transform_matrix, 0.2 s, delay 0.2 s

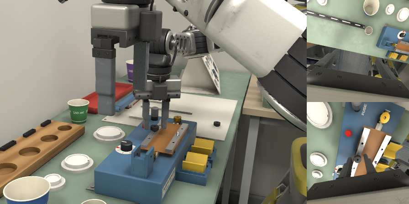R 365 34 920, 0 0 -100, -87 -50 0, 34. L 302 394 1112, 0 0 -100, 0 -100 0, 110. Base. Camera 122 837 1261, 28 -90 -32, -95 -31 4
right matrix: 0.500 -0.866 -0.005 0.365 -0.866 -0.500 0.001 0.034 -0.003 0.004 -1.000 0.920; gripper: 0.034
left matrix: 1.000 0.001 0.000 0.302 0.001 -1.000 -0.001 0.394 0.000 0.001 -1.000 1.112; gripper: 0.110
base: 0.000 0.000 0.000

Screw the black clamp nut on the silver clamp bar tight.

right matrix: 0.831 -0.556 -0.005 0.366 -0.556 -0.831 -0.002 0.035 -0.003 0.005 -1.000 0.919; gripper: 0.029
left matrix: 1.000 0.001 0.000 0.303 0.001 -1.000 -0.001 0.393 0.000 0.001 -1.000 1.112
